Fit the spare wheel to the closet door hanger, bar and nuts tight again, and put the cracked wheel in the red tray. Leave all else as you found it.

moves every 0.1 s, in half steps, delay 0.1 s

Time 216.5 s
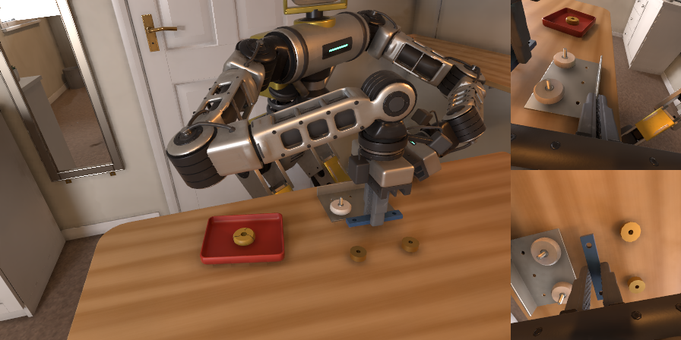C530 R543595364500600500517500401015e473560366 L548598396412545485483500599002e628575470

R496480518e496484498
R497482522e498484498
R497484526e498482498
R495490526500502500500e496484498
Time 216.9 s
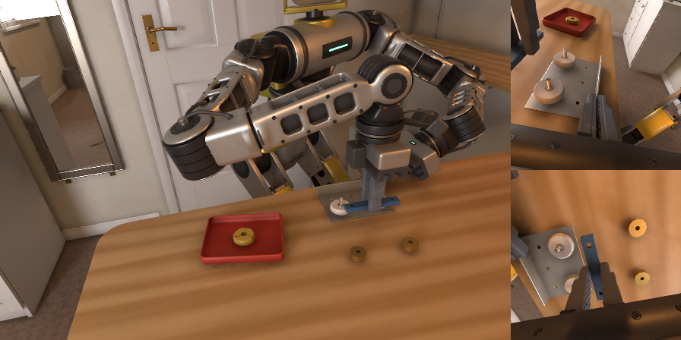C530 R542591369500600500517500401015e473556365 L548598396412545485483500599002e628575470

R495496526
R495498528
R497502526
R495506524
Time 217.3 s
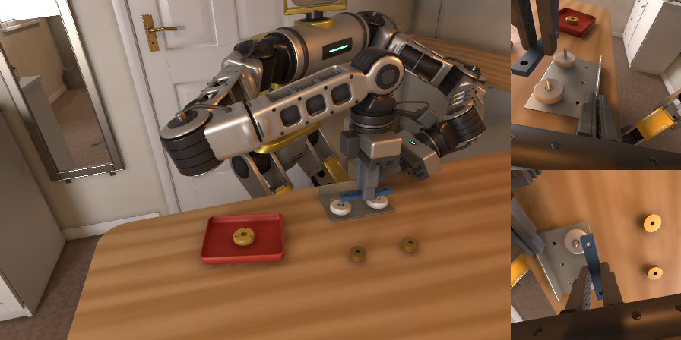C530 R541590375500600499516499401015e472554365 L548598397412545485483500599002e628575469

R495508520
R498508516
R498508512
R498506508
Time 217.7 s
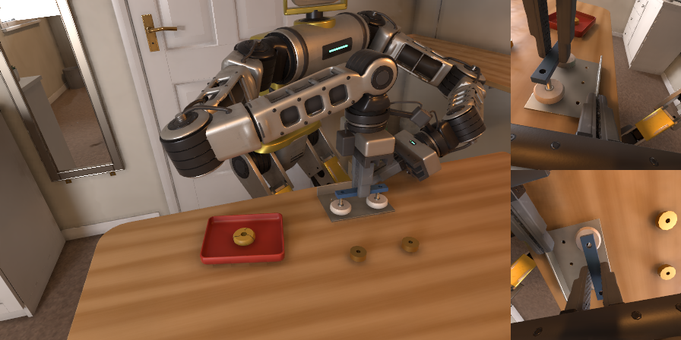C530 R541592379500600500516500401015e472554365 L548598396412545485483500599002e628575469

hold
R500500502
hold
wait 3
R500502498500498500500
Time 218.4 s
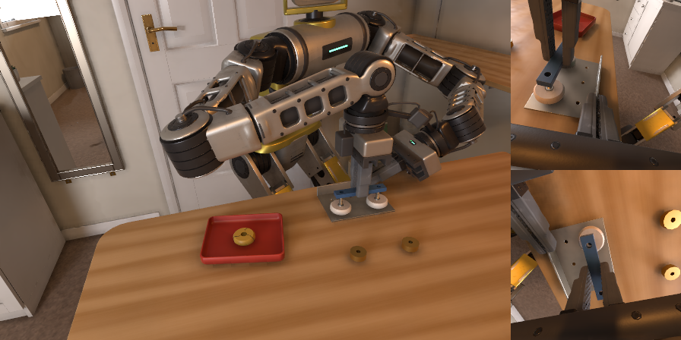C530 R540592380500600500516500401015e472555365 L548598396412545485483500599002e628575469

R498502498
R498504498
hold
R500504500
